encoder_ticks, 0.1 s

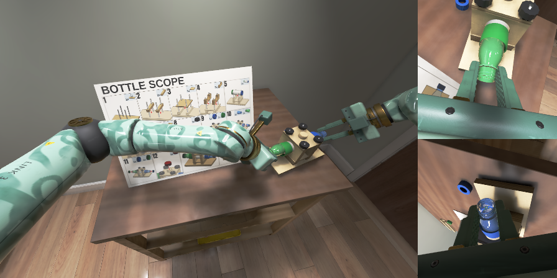R joints 69 56 -44 70 134 -97 89, 610 -371 832, 20 61 -77, -78 -38 -50, 24. L joints 89 9 -91 100 57 -56 -123, 516 -166 833, 37 -67 -65, -88 -48 -1, 25. Torso joints 192. Base. Head 3 48. Camera 214 4 1222, 67 3 -74, 5 -100 0
2833,2691,1548,2839,3568,942,3059,24,3063,2150,1012,3183,2701,1408,648,25,192,0,0,2048,2082,2591

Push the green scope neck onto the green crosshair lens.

2833,2691,1548,2840,3568,943,3059,20,3063,2144,1012,3176,2701,1410,646,22,192,0,0,2048,2082,2591
